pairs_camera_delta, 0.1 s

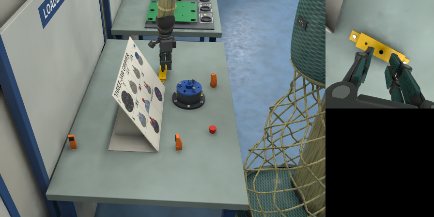R 14 -218 1665, 1 77 64, -14 -63 77, 36. Base. Camera 944, 0 -77 -63

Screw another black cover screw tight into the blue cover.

position x=+1 y=+6 z=+4 rotation rx=+0.0 ry=-0.3 rz=+0.4 grip=-16 | base forward=+0 left=+0 turn_left=+0.0
